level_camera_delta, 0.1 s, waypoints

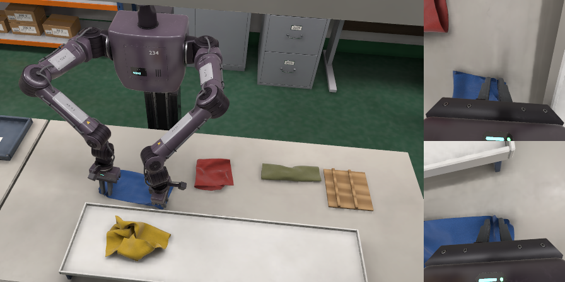R -384 1312 967, -5 98 -20, -98 0 21, 19. L -147 1312 920, 6 99 13, -21 14 -97, 17. Base. Camera 2130, 2 72 69, 100 -3 0

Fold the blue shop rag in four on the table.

R496500501500500500505 L499501496498499500505 B500500500
